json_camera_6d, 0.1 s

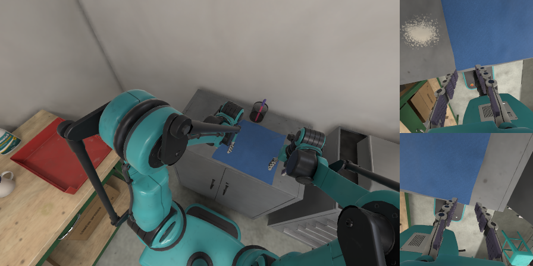R 344 160 748, 0 54 84, 90 36 -23, 45. L 112 68 807, 0 54 84, 90 36 -24, 45. Camera 817, 0 -54 -84
{"right": {"position": [0.344, 0.160, 0.748], "rotation": [0.428, -0.758, 0.492, 0.904, 0.360, -0.231], "gripper": 0.045}, "left": {"position": [0.112, 0.068, 0.807], "rotation": [0.433, -0.757, 0.490, 0.901, 0.362, -0.239], "gripper": 0.045}}

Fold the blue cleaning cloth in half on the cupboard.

{"right": {"position": [0.329, 0.189, 0.781], "rotation": [0.412, -0.764, 0.496, 0.911, 0.347, -0.222], "gripper": 0.045}, "left": {"position": [0.107, 0.099, 0.840], "rotation": [0.413, -0.767, 0.492, 0.911, 0.346, -0.226], "gripper": 0.045}}
